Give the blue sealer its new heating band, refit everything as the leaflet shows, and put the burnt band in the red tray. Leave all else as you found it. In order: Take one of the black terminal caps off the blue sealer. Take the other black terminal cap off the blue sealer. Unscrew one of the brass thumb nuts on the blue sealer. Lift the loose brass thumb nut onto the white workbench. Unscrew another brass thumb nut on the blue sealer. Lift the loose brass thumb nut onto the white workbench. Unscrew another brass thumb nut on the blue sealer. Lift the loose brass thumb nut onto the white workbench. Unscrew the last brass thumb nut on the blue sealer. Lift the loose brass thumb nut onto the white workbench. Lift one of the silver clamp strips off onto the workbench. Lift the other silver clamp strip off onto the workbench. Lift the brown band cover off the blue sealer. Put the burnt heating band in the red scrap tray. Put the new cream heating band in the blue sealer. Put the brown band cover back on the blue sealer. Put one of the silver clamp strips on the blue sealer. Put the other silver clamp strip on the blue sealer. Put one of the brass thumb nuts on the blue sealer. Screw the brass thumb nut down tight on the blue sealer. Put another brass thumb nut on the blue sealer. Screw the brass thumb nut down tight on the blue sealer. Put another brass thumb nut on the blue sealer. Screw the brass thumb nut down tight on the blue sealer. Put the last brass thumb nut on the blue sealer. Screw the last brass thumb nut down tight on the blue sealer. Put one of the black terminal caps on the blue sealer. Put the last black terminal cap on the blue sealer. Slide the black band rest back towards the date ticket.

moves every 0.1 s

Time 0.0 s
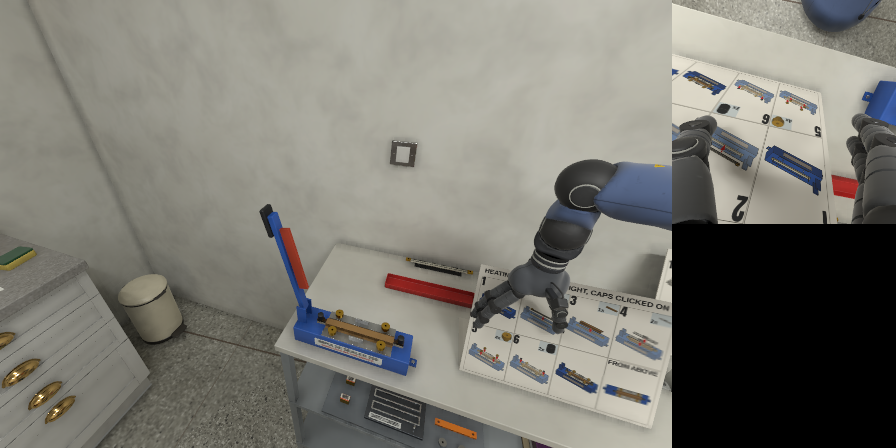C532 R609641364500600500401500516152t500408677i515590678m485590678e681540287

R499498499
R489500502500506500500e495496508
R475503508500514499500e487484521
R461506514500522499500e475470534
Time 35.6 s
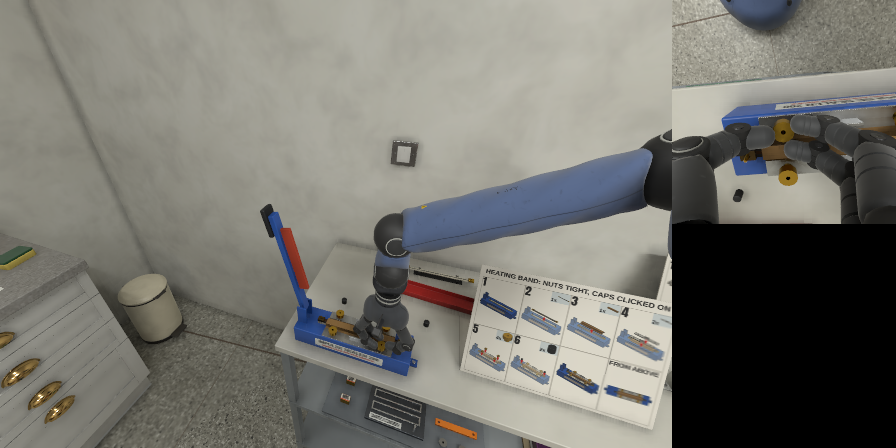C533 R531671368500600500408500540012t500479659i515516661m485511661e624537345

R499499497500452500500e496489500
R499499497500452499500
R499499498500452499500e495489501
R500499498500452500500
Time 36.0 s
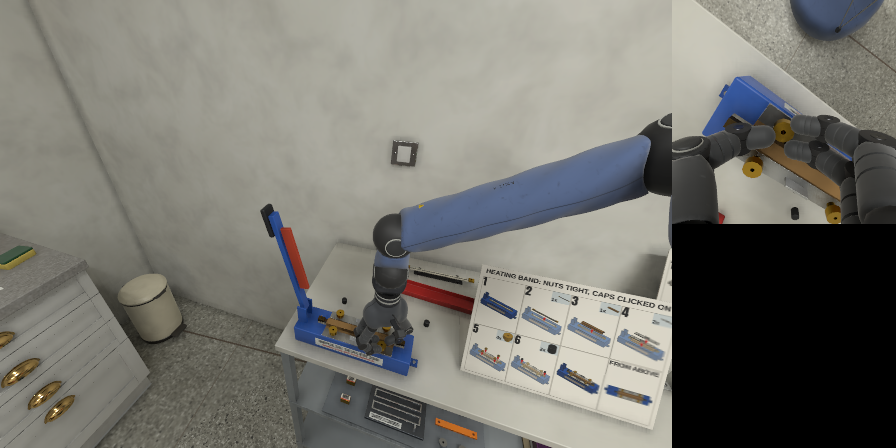C533 R531671368500600500405500468012t500479659i515516661m485511660e621532346

R500499498500452500500e495488500
R501499498500452500500
R501499498500452500500e494489500
R501499499500452500500
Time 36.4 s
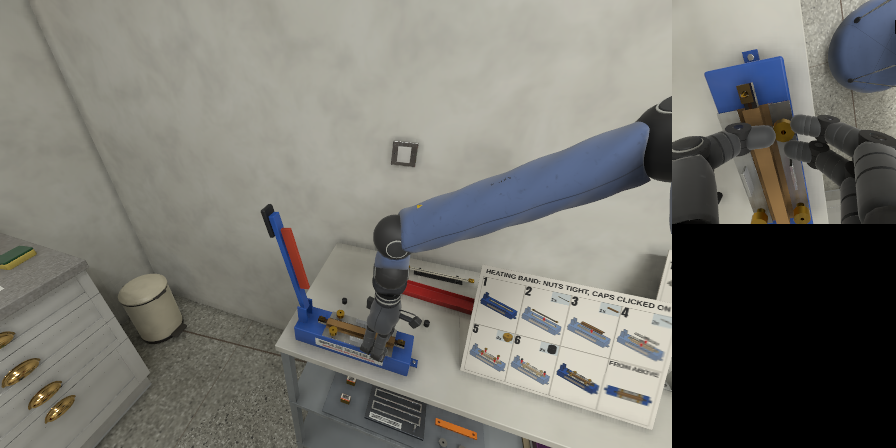C533 R531671368500600500451500413012t500479658i515516661m485511661e619526346

R501499499500452500500e493489500
R501499499501452500500
R501499500501451500500e494487499
R501499500500451499500
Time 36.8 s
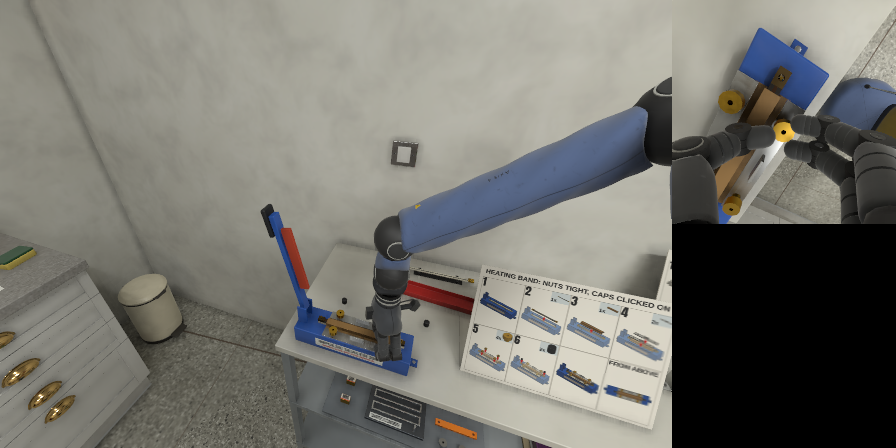C533 R531671368500600500523500403012t500479659i515516661m485511661e615520347

R501498501500452499500
R501498501500452500500e493488499
R501499501500452500500
R500499501500452500500e489487500
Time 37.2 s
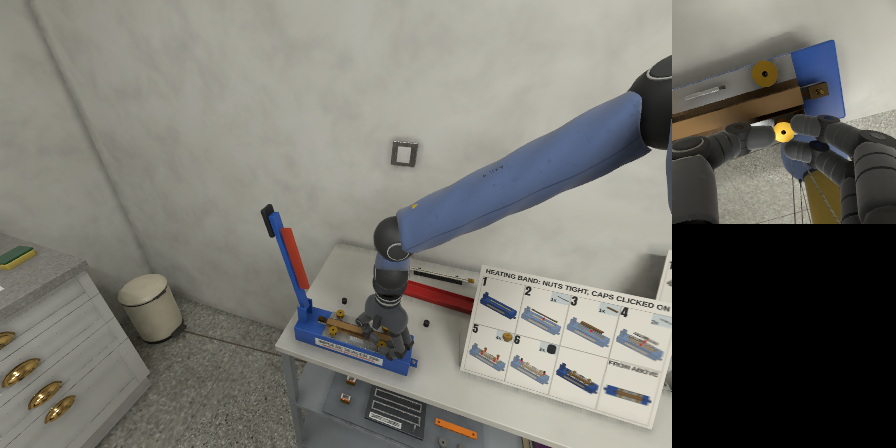C533 R531671368500600500582500443012t500479658i515516661m485511661e610515347

R500498502500452500500
R500498502500452500500
R499498502500453500500e489488499
R499498502500452500500
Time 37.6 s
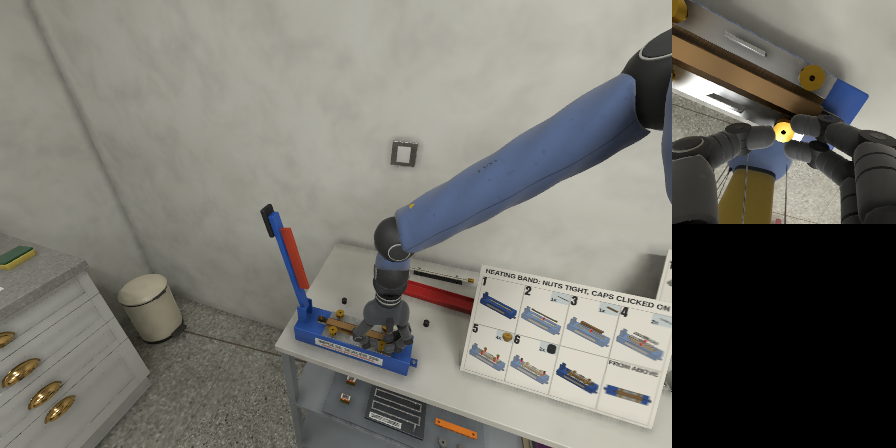C533 R531671368500600500599500513012t500479658i515516661m485511661e605508347

R499498502500452500500e488486499
R499498502500452500500
R498498501500452500500
R498498501500452500500e485488499
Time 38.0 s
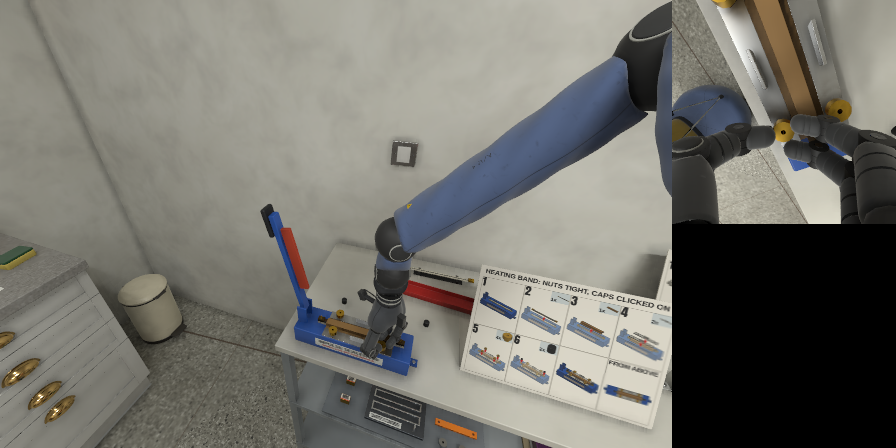C533 R531671368500600500565500576012t500479659i515516661m485511661e599502346

R498498501500461500500
R497498500500480500500
hold
hold
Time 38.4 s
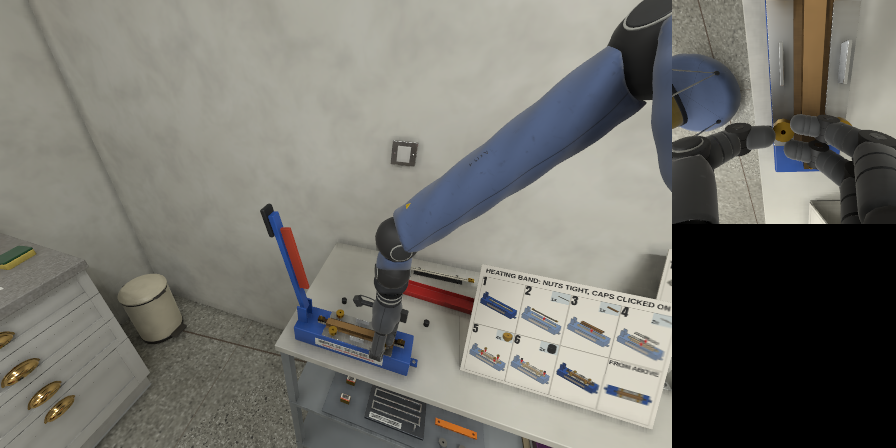C533 R531671368500600499542501591012t500479659i515516661m485511661e596499345

Rt500506497i500492496m500496497e504506502
R497498500501502500500t500502499i500497499m500498499e511511502
R497499500501508500500t500499500i500501500m500501500e518518502
R497499500500516500500t500498500i500502500m500502500e526527502
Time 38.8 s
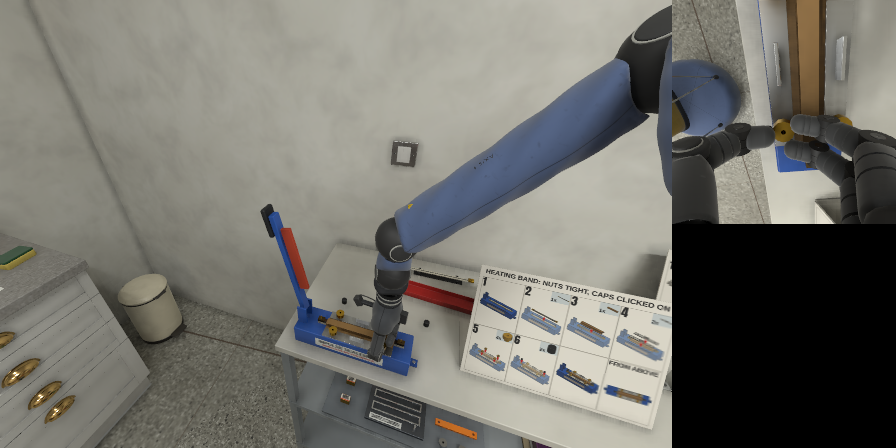C533 R531671368500600500550500586012t500479658i515516661m485511661e600503346

R497499500500529500500t500496500i500504500m500504500e541543502
R498499500500541500500t500495500i500505500m500505500e536545502
R498499500500547500500t500496500i500506500m500511499
R498499499500547500500t500499500i500504499m500509499
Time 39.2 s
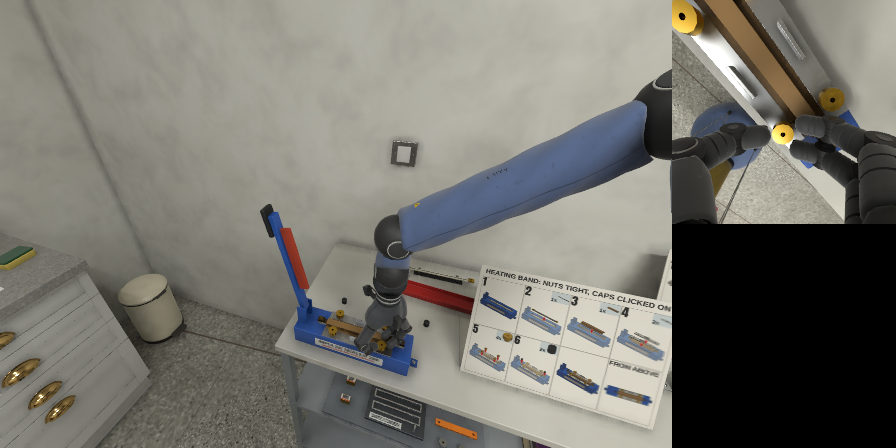C533 R531671368500600499592501540024t500474658i515522661m485520660e613518346

R498499498501546500500t500501500e510515500
R499499498501547499500m500502500
R499499499500547500500
R499499500500547500500e510514499
